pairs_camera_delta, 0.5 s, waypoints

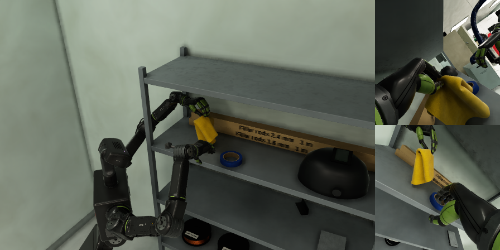R 76 149 1602, 29 61 74, 49 -76 43, 50, tips 15 14 124, 21 80 125, 4 79 125, -13 80 121, -27 82 109. L 89 -50 1773, 59 78 -19, -43 50 75, 1, tips 16 -39 124, 22 -57 127, 4 -54 127, -12 -47 121, -28 -49 109. Camera 1371, -4 -88 -48

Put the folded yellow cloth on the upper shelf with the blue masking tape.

R: position x=-1 y=-1 z=+1 rotation rx=-0.1 ry=+0.0 rz=+0.0 grip=+1 thumb thumb_x=+0 thumb_y=+0 thumb_z=+0 middle middle_x=+0 middle_y=+0 middle_z=+0 little little_x=+0 little_y=+0 little_z=+0 | L: position x=-141 y=+62 z=+129 rotation rx=+19.8 ry=-9.4 rz=+14.3 grip=-1 thumb thumb_x=+2 thumb_y=-29 thumb_z=-15 index index_x=-2 index_y=+21 index_z=-9 middle middle_x=+1 middle_y=+11 middle_z=-6 ring ring_x=+0 ring_y=+0 ring_z=+0 little little_x=+0 little_y=+0 little_z=+0
